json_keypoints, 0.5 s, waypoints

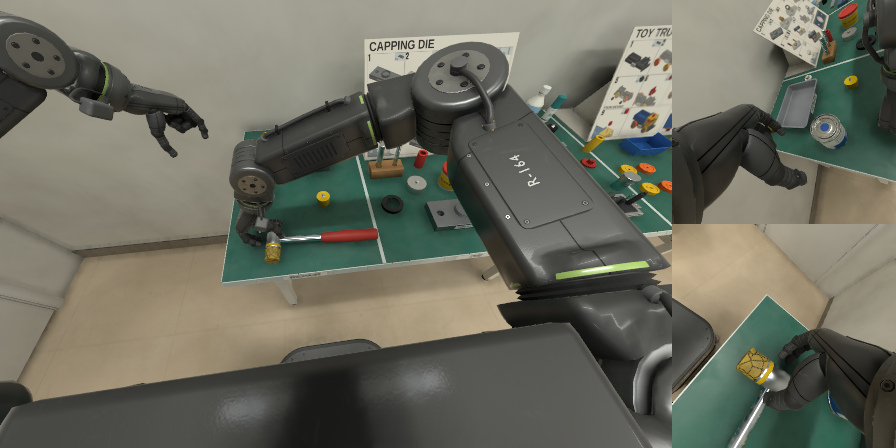R 400 112 35, -3 -37 -93, 9 92 -37, 48, tips 13 9 104, 20 69 105, 6 70 105, -8 33 55, -18 33 50. L 539 232 202, 0 0 -100, -71 71 0, 38, tips 13 -4 105, 13 -74 106, 5 -36 63, -8 -34 56, -17 -33 50. Base. Camera 123 -7 489, 54 -7 -84, -13 -99 0
{"right": {"points": [403.6, 156.5, 146.1, 397.0, 80.1, 47.7, 402.9, 143.3, 22.1], "thumb": [12.7, 8.5, 104.1], "index": [20.1, 69.4, 105.3], "middle": [5.7, 69.7, 104.8], "ring": [-8.2, 33.3, 55.2], "little": [-17.9, 33.1, 50.1]}, "left": {"points": [539.3, 231.4, 322.3, 518.7, 252.2, 202.3, 559.9, 211.2, 202.2], "thumb": [12.8, -4.4, 104.7], "index": [13.1, -73.8, 105.5], "middle": [5.2, -36.4, 62.9], "ring": [-8.3, -34.0, 55.8], "little": [-17.5, -32.7, 50.2]}, "base": [0.0, 0.0, 0.000]}

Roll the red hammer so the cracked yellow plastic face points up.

{"right": {"points": [418.5, 154.7, 148.1, 411.9, 78.4, 49.6, 417.8, 141.6, 24.0], "thumb": [12.7, 8.1, 104.3], "index": [20.1, 69.5, 105.3], "middle": [6.3, 69.9, 105.2], "ring": [-8.2, 33.3, 55.1], "little": [-17.8, 33.2, 50.2]}, "left": {"points": [539.3, 231.3, 322.3, 518.8, 252.2, 202.4, 559.7, 211.3, 202.2], "thumb": [12.8, -4.2, 104.7], "index": [13.0, -74.0, 105.5], "middle": [5.2, -36.7, 63.3], "ring": [-8.4, -34.4, 55.5], "little": [-17.8, -32.8, 49.4]}, "base": [0.1, -0.1, 0.000]}
